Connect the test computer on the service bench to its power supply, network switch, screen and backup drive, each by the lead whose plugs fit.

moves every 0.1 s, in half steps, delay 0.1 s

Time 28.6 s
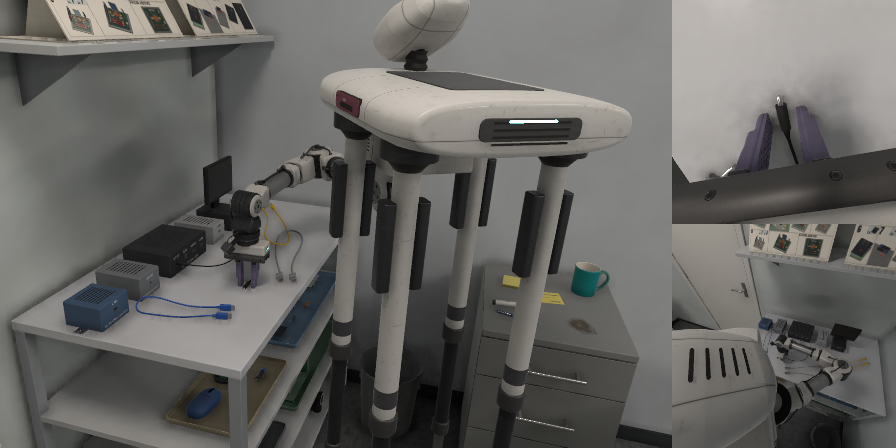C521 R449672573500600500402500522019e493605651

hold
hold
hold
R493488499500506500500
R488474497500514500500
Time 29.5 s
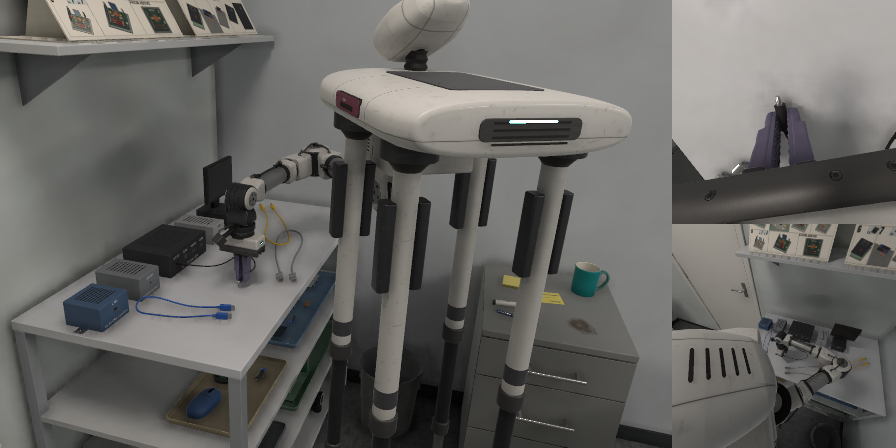C521 R445667571500600500407500536010e491603650

R470490483500528500500
R470490483500528500500
R470492481500530500500
R465494481498530501500
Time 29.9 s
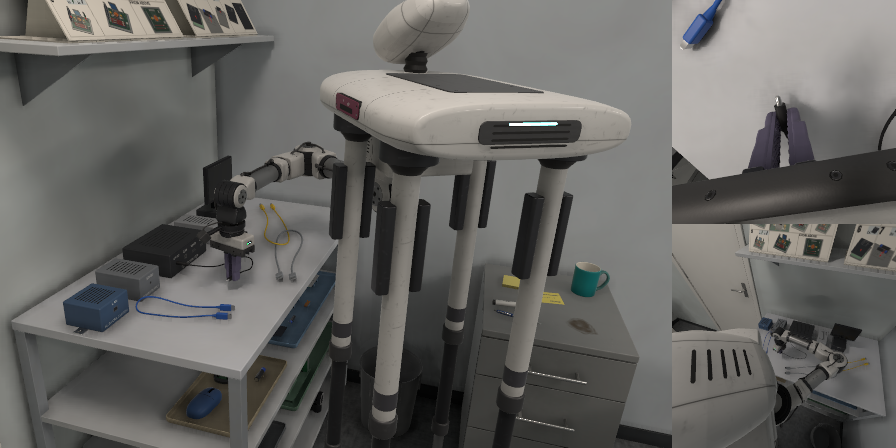C521 R439665568500600500416500555010e485602646

R464496479498528501500
R464496479501528502500e472494475
R465494481501530502500
R466494482500530500500
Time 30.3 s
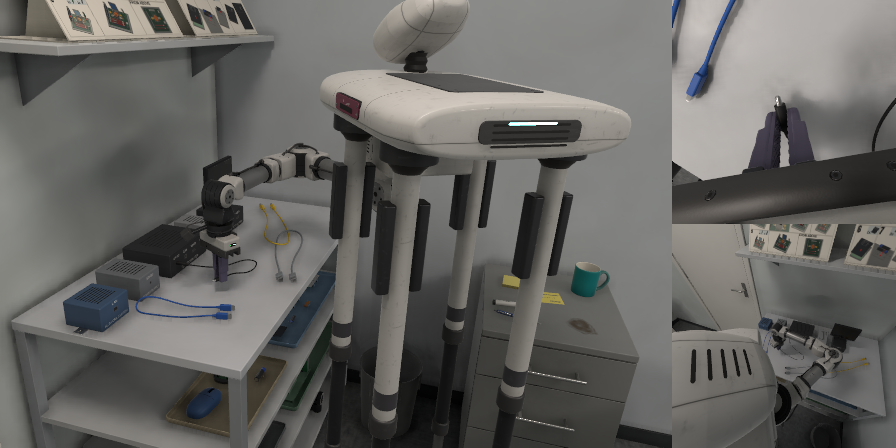C521 R432663563500600500429499571010e480602641

R466498482500528500500
R466500482500528500500
R467500484500528500500
R468500488498530501500e483496481
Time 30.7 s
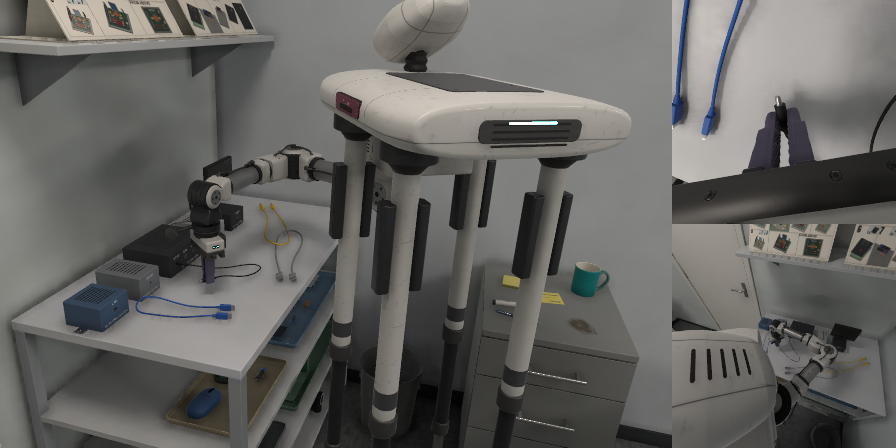C521 R425663560500600500446500584010e475602636

R471500489499530503500
R473500488501528502500
R474502485500528500500
R474502485500530500500
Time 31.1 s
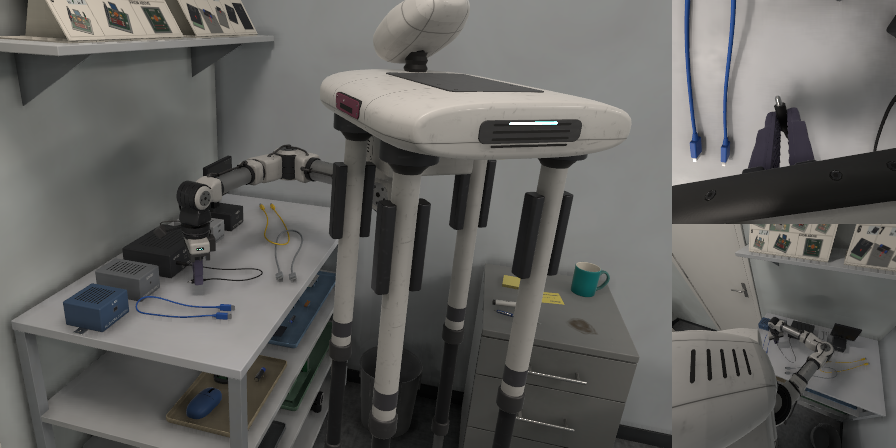C521 R419663557500600500464499593010e471601632

R475504487500530500500
R475504489500528500500
R475504489500528500500
R474504492499528503500e488498483
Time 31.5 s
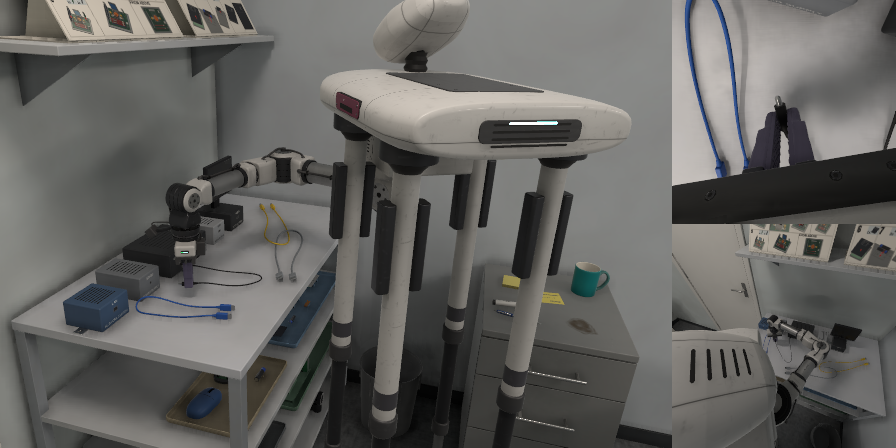C521 R414664554500600500485500599010e468603627

R473504493499530503500
R473504494500530500500
R472504495500528500500
R469502499500528500500
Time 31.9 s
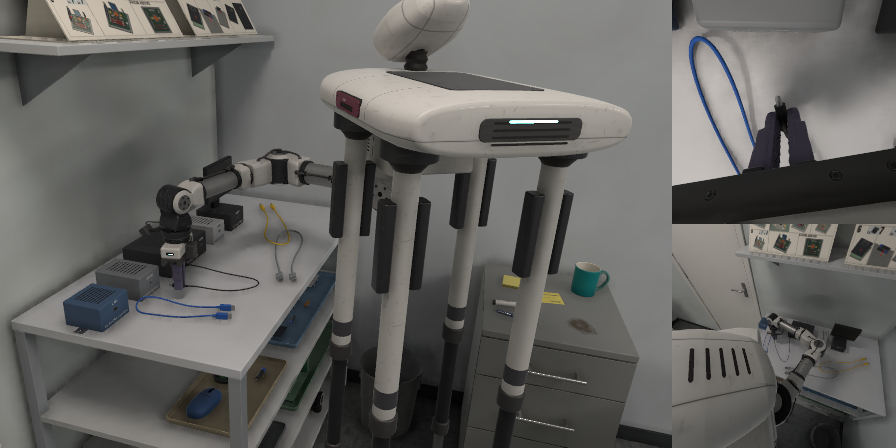C521 R408665553500600500506500600010e465603624

R466502502500526500500
R467502504500522500500
R469502505500516500500
R478500505501512502500e493494490
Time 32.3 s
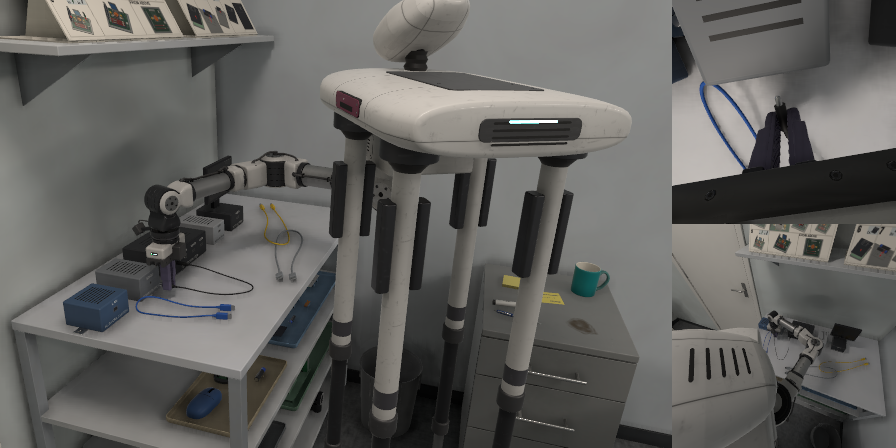C521 R401665554500600500523500597010e463604620

R488500503
hold
hold
hold
R498500501
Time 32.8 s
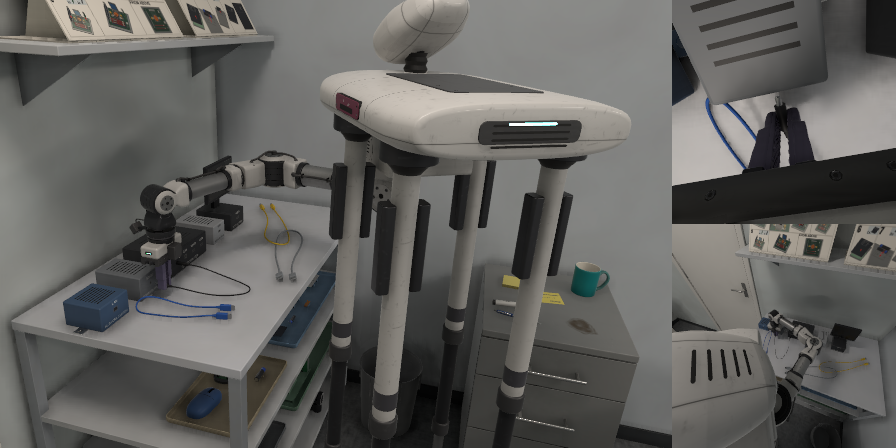C521 R399665554499600501527500596010e462603619

R496498500499500498500
R494498501
R493498499
R491498500
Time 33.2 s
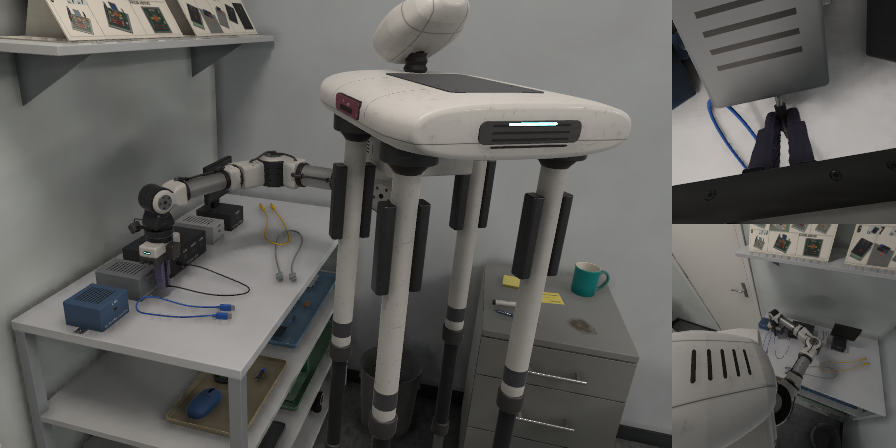C521 R398665554500600500527500596010e462603618

R489498500
R490500502
R492500501
R495500502
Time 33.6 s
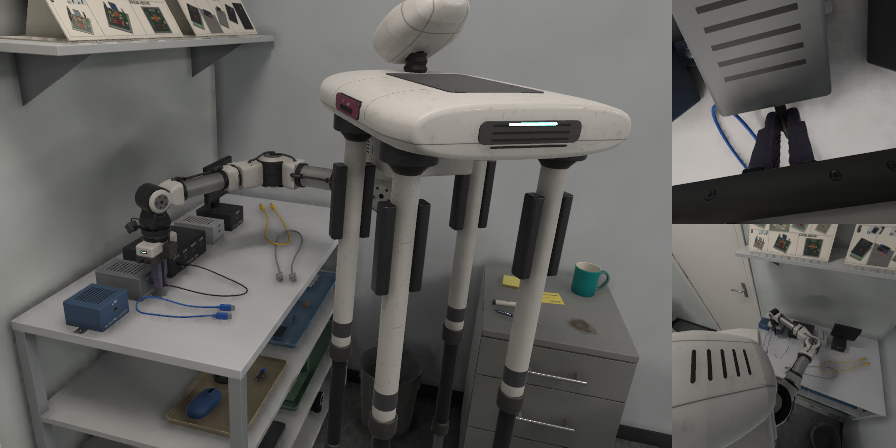C521 R396665554500600500527500596010e461603617

R496500502
hold
R498500501
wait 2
R496500502
hold
